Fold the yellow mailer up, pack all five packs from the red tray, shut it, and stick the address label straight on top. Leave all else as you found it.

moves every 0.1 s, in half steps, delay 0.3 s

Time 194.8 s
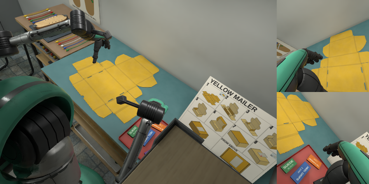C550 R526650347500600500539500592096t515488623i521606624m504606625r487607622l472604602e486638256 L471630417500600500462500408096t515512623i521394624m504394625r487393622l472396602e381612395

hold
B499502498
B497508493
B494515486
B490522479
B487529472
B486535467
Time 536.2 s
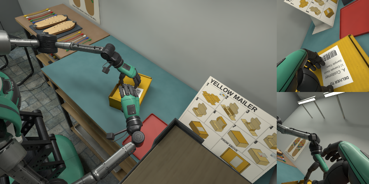C550 R498658380476547585488411545063t515508625i521586626m504585626r487586622l473588610e451667278 L505680416506600499402506520057t517488625i521416626m504416625r488415622l473413610e398644446

L508500454501506504500l500498499
L499510468502506507500
L494516483
L494518493
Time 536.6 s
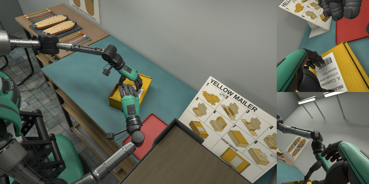C550 R498658380476547585488411545063t515508625i521586626m504585626r487586622l473588610e451667278 L507679409504600499403504523068t516495625i521412626m504411625r488411622l473409609e402643442

L494514498
L496512501
hold
hold
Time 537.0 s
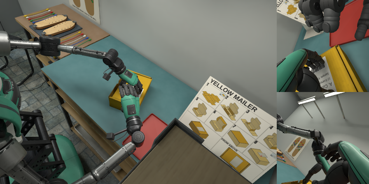C550 R498658380476547585488411545063t515508625i521586626m504585626r487586622l473588610e451666278 L506681404501600500403501526069t515495625i521412626m504411625r488411622l473413610e404643439

hold
Lm501501501
Li501501500
Lm501502501
hold
L498512499499500502500
L496510499498500499500
L496510499499500497500
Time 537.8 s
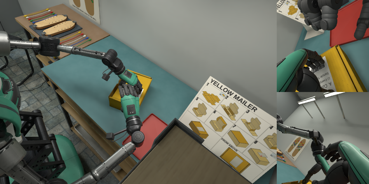C550 R498658380476547585488411545063t515508625i521586626m504585626r487586622l473588610e451667278 L506681404503600500403503526069t515495625i521411625m504411625r488411622l473413610e403644440

hold
L501506504i499500500
L507494509499500502500m500499500
L514486524501500504500
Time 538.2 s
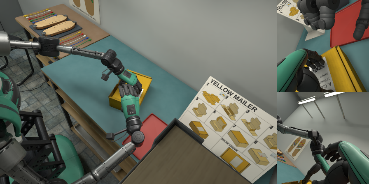C550 R498658380476547585488411545063t515508625i521586626m504585626r487586622l473588610e451667278 L506681404505600499403505526068t514495625i522412625m504412626r488411622l473413610e402645440

L520488544
L519498547
L509508529
L502514511
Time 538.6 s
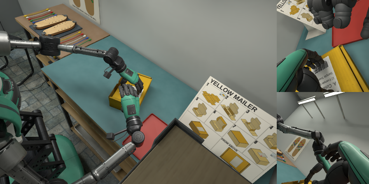C550 R498658380476547585488411545063t515508625i521586626m504585626r487586622l473588610e451667278 L508680406503600499403503526068t515495625i521412625m505412626r488411622l473413610e404643440

L501516504
L499514502m499500500
Lm499499500
L494512504
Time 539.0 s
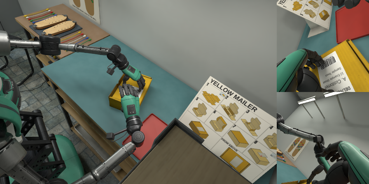C550 R498658380476547585488411545063t515508625i521586626m504585626r487586622l473588610e451666278 L510681413503600499403503526068t515495625i521412625m505412625r488411622l473413610e404642439

L487512506m499499500
L482512508
L477512511t500503499
L479510511t500504500
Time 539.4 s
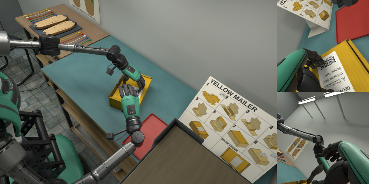C550 R498658379476546585488411545063t515508625i521586626m504585626r487586622l473588610e451666278 L510681413503600499404503526067t515493625i521412625m504411625r488411622l473413610e404642439

L486510508t499504500i501500500
Lt500501500m500503501
hold
Lt500499500i500502500m500504501
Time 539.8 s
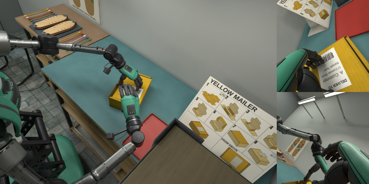C550 R498658380476546585488411545063t515508625i521586626m504585626r487586622l473588610e451667278 L506681414503600499403504526071t515495624i521410625m504409625r488411622l473413610e401644443

Li500501500
L497510501m500505501
L495506502500500500500
L490498503498500493500
L488496504497500490500m501505500e477508521
L488504504m500499500
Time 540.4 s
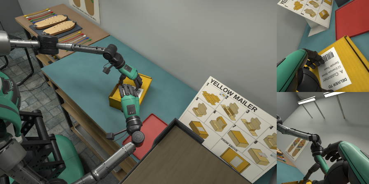C550 R498658380476547585488411545063t515508625i521586626m504585626r487586622l473588610e451667278 L506681414504600499404504526070t515495624i521412625m504409625r488411622l473412610e400644443

L488512504m500498499
L486512503t500502500
L483512506t500504500m500498500
L479512510t500507500m500499500
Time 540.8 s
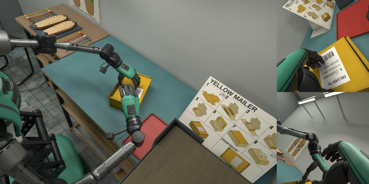C550 R498658380476547585488411545063t515508625i521586626m504585626r487586622l473588610e451667278 L504681415509600498404510526065t515493624i521412625m504414626r488411622l473412610e397646447

L482512508t500508500
Lt500510500
L497506501t500504500
Lt500501500
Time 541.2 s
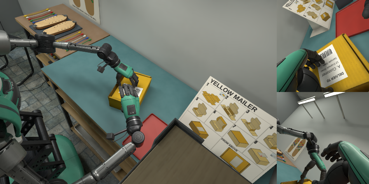C550 R498658379476546585488411545063t515508625i521586626m504585626r487586622l473588610e451667278 L501681416509600498404509526064t515490624i521412625m504411625r488411622l473412609e394646448

hold
hold
L500494500
L501482503
L501460509t500500499
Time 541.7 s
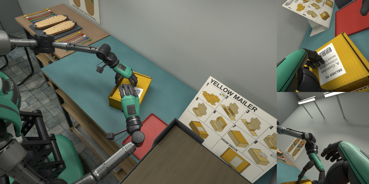C550 R498658380476546585488411545063t515508625i521586626m504585626r487586622l473588610e451667278 L500682417509600498404509526069t515496625i521412625m504412625r488411622l473412609e393647449

L501446522t500499500
L500442547501498498500
L501448568500496500500
L501452579498494499500
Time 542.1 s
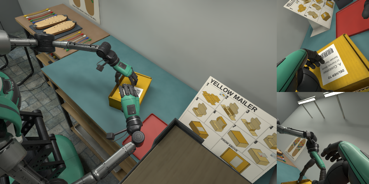C550 R498658380476547585488411545063t515508625i521586626m504585626r487586622l473588610e451667278 L501678417509600498404509526069t515496624i521412625m504411625r488411622l473412609e394646450

L500458581498492499500
L499462585500492500500
L500462587500492500500
L502462588501492498500
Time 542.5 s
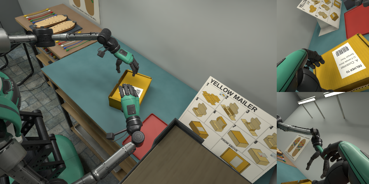C550 R498658380476547585488411545063t515508625i521586626m504585626r487586622l473588610e451667278 L501667430510600498403510523068t515495625i521412625m504411625r488411622l473412609e393640453

L505466580501492498500
L503478550
hold
hold
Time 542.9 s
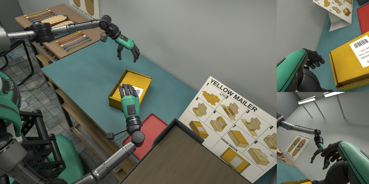C550 R498658380476547585488411545063t515508625i521586626m504585626r487586622l473588610e451667278 L501659449510599498402510517068t515495625i521412625m504411625r488411622l473412609e392635456

hold
L511526464502504505500t500498500i500503500m500503500r500502500l499500500e512500490
L524550430503508510500t500493500i500509500m500508500r500508500l499506500
L528554412502510511500t500489500i500512500m500512500r500512500l499509500
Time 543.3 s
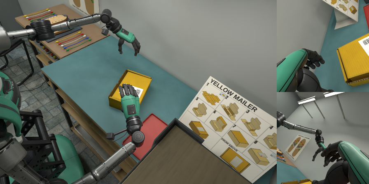C550 R498658380476547585488411545063t515508625i521586626m504585626r487586622l473588610e451667278 L502656455511599498402511516068t515495625i521412625m504411625r488411622l473412609e393633456

L527548410502508511500t500489500i500512500m500512500r500512500
L524546406502508511500t500490500i500510500m500511500r500512500l500508499
L522548412503508510500t500491500i500505500m500505500r500505500l500503499
L523548442t500497500i500503500m500504500r500504500l500503500
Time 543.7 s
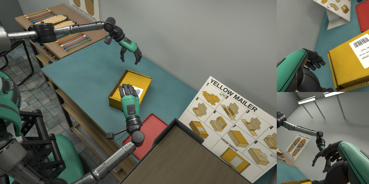C550 R498658380476547585488412545063t515508625i521586626m504585626r487586622l473588610e451667278 L505664444505600499402505520055t515489625i521420625m504419625r488418622l473419610e398634451

L521548478499502502500t500496500l500503500
L511540498t500496499i499504500m500502500l500503500
L501530503t500498500i500501500
L495522502
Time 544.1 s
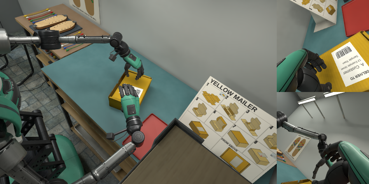C550 R498658380476547585488411545063t515508625i521586626m504585626r487586622l473588610e451667278 L510675426498600501403498525035t515478625i521429625m504428625r488428622l473425609e405636441

L493518502t500501500i500499500
L488518504i500499500
L481518506501500503500
L479520510
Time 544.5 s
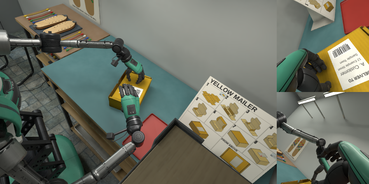C550 R498658380476547585488412545063t515508625i521586626m504585626r487586622l473588610e451667278 L512681426498600500403498526030t515476625i521431625m504430625r488429622l473428609e406638439

L479520511
Li500508500
L489520507i500511499
Li500513499
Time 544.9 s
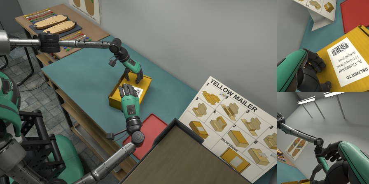C550 R498658379476546585488411545063t515508625i521586626m504585626r487586622l473588610e451667278 L509681427500600500403500526034t515476624i521424626m504430625r488429622l473428609e403640442

Li500514499
Li500515498
Li500514498
L492522505i500513498
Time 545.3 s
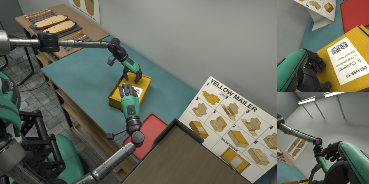C550 R497658379476546585488411545063t515508625i521586626m504585626r487586622l473588610e451667278 L508681427501600500403501526035t515476624i521422626m504430625r488429622l473428609e402641443

L493518506e499494502
L494508504
L496494505501500504500
L499480504i500499500
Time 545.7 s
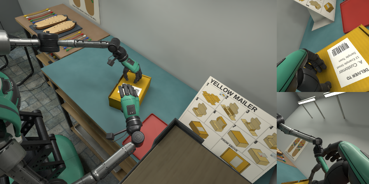C550 R497658379476546585488411545063t515508625i521586626m504585626r487586622l473588610e451667278 L508681427500600500403500526031t515476624i521431625m504430625r488429622l473428609e402641443

L499472502500500500500i500492501
L499480497i500491501
hold
hold
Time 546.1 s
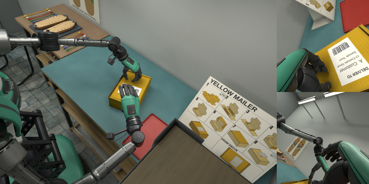C550 R498658380476547585488411545063t515508625i521586626m504585626r487586622l473588610e451667278 L508680428499600500403499526027t515476624i521439624m504430625r488429622l473428609e402639444

hold
R493492495t500497500i500503500m500504500r500503500l500504499 L491480531499498496500t500503500i500497500m500497500r500497500l500497500
R486482491t500491500i500509500m500509500r500509500l500508497 L482460560498494493500t500508500i500491500m500491500r500492500l500492500
R481478489t500490500i500509500m500510500r500510500l500508497 L478452573498492493500t500514500i500486500m500486500r500488500l500489500
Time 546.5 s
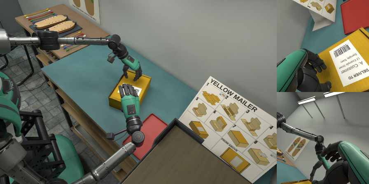C550 R498658380476547585488411545063t515508625i521586626m504585626r487586622l473588610e451666278 L508677428499600500403499526031t515476624i521430625m504430625r488429622l473428609e402638444

R479478488 L478454571498494493500t500517500i500483500m500484500r500484500l500487500
R479478488 L479454573499494491500t500518500i500483500m500483500r500484500l500487498
R483478489 L481454574499492491500t500513500i500488500m500487500r500487500l500490498
R483478489 L479452573498492493500
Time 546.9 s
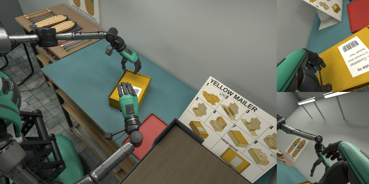C550 R495655378476547585488411545078t515500625i521594626m504593626r487594622l473593608e450666275 L505671438503600499403503522047t515484624i521422625m504422625r488422622l473420609e398637450

R484480490l500501500 L480454565500494494500l500497499
R490488492 L487470540l500497499
R497496497
hold
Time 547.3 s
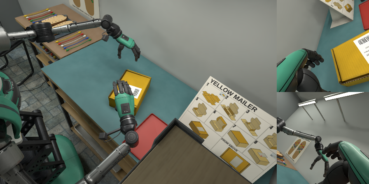C550 R491651376476547585488412545083t515497625i521595626m504596626r487597622l472596606e448665271 L501660453509600498402509517082t515502624i521405625m504405625r488405622l472406607e392635456

hold
hold
hold
L498500499498500499500
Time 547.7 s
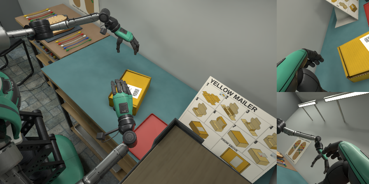C550 R490649375476547585488412545083t515497625i521595626m504596626r487597622l473596607e447664270 L500657459511599499402511516083t515502624i521404625m504404625r488404622l472403606e391633457

hold
hold
hold
hold
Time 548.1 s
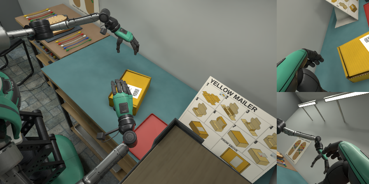C550 R490649375476547585488411545083t515497625i521595626m504596626r487597622l473596607e447664270 L500657458511599498402511516083t515502624i521404625m504404625r488404622l472403606e391634457

hold
hold
hold
hold
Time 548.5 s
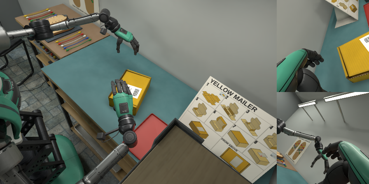C550 R490649375476547585488411545083t515497625i521595626m504596626r487597622l473596607e447664270 L500657458511599498402511516083t515502624i521404625m504404625r488404622l472403606e391634457

hold
hold
hold
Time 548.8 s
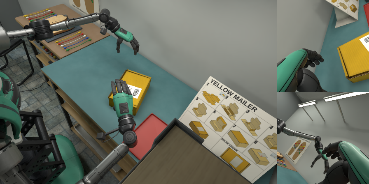C550 R490649375476547585488411545083t515497625i521595626m504596626r487597622l473596607e447664270 L500657458511599498402511516083t515502624i521404625m504404625r488404622l472403606e391634457

hold
hold
hold
hold
hold
L500498500
done
